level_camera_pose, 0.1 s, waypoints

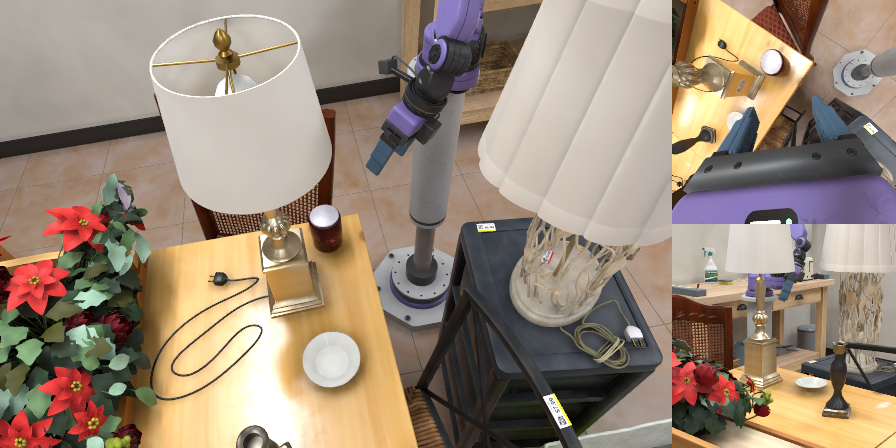R 47 580 628, -41 91 5, 58 22 78, 75. Camera 847, -6 77 63, 100 8 0
R512645407459591505558522578075

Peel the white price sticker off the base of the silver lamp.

R508647406454589507548519586075
